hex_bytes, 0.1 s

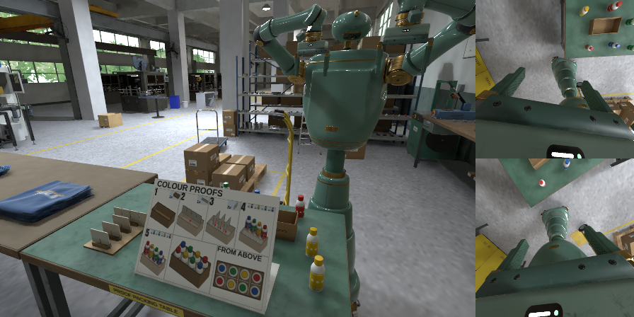R 304 -11 1096, 0 100 0, -80 0 59, 110. L 504 -16 821, 0 100 0, -80 0 59, 110. Base. Camera 1432, 0 31 95, 100 1 0

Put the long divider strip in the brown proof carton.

80080080080080080000080080080080080080000086C66D89F
